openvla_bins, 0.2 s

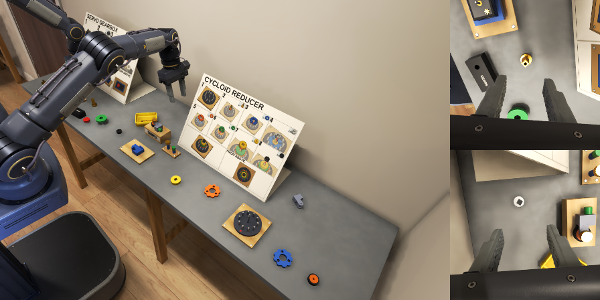R -188 -214 1147, 9 80 60, -62 51 -59, 52. L -583 -287 1222, -8 71 70, 83 -34 45, 44. Base. Camera 809, 8 -71 -70

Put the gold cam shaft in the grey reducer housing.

131 140 138 129 127 130 112 128 134 134 129 109 109 98 128 128 128
